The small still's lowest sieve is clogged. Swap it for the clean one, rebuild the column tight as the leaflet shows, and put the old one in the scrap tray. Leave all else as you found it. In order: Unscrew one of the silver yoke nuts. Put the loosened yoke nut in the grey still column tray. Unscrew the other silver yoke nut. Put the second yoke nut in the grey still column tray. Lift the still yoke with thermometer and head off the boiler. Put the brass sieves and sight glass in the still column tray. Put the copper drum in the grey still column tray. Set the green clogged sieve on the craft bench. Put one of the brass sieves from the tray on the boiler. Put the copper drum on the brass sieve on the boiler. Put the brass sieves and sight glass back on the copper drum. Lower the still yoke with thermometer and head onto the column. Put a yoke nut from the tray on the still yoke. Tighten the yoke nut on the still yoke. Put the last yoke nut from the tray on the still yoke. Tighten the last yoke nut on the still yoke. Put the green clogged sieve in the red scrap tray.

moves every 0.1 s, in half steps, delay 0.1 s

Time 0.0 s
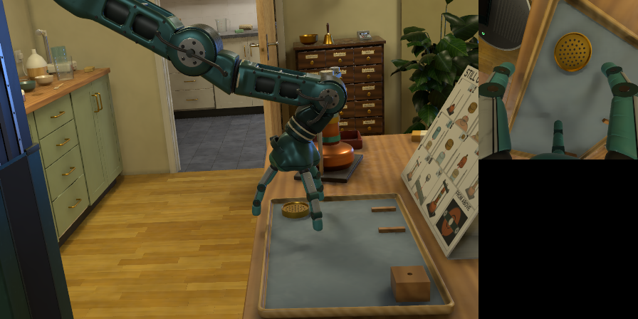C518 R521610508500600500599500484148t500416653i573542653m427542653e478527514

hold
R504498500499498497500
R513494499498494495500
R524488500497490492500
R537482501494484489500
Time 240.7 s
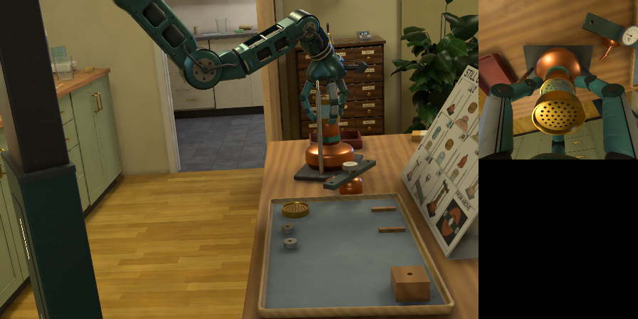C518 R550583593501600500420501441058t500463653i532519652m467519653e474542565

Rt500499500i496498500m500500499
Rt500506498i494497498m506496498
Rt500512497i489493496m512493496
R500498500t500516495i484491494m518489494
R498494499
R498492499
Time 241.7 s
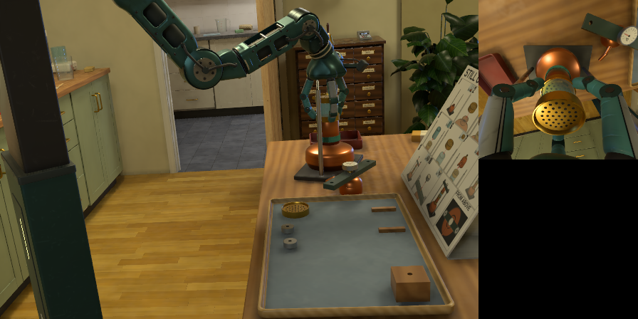C518 R550582593501600500420500441054t500465652i530517652m469518652e475542565

R500484500
R498486499
R498490499
hold
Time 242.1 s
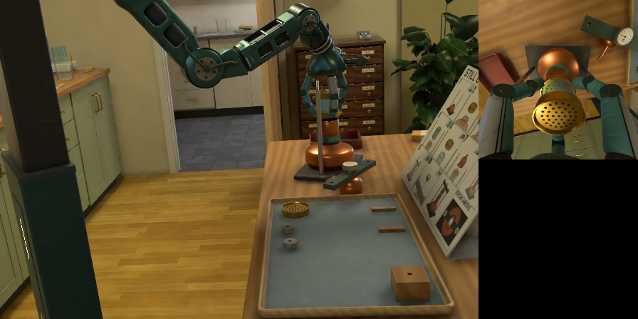C518 R550579593501600500420500441054t500465652i530517652m469518652e475542565

hold
hold
R500486500
R500470500
R498452499
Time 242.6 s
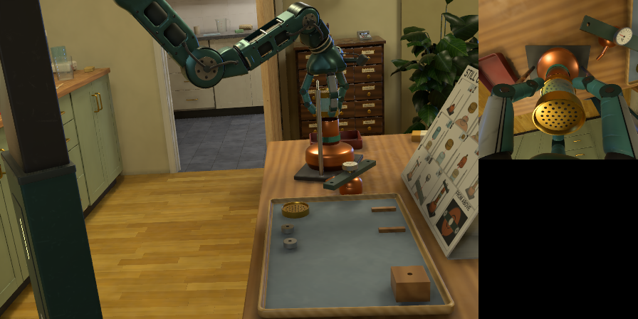C518 R550576593501600500420501441054t500465652i530517652m469518652e476541565

R498438499
R498424499
R498416499
R498418495
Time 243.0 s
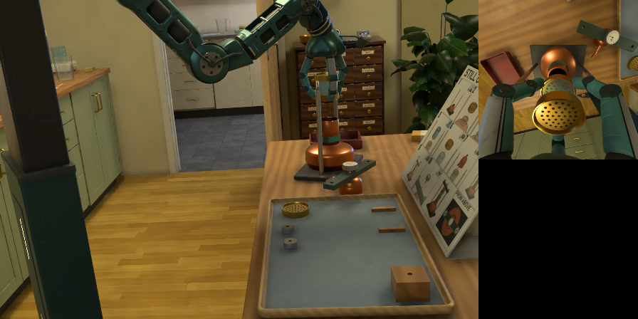C518 R550564593501600500420501441054t500466652i530517652m469518652e480538566

R499426488
R499440473
R500456456499502502500
R496476437499504502500
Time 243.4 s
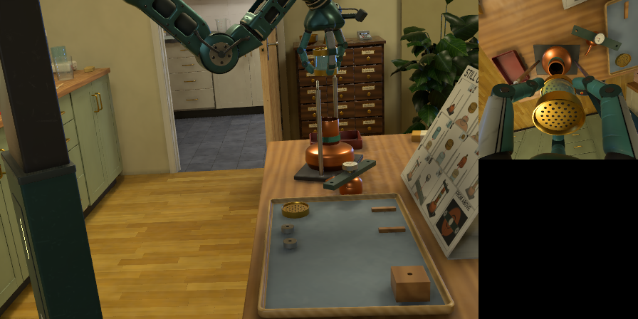C518 R550550588501600500419500441053t500465652i530517652m469518652e485534565

R494490425502504501500
R492498415500506500500
R493500413500506500500
R492502415499504502500
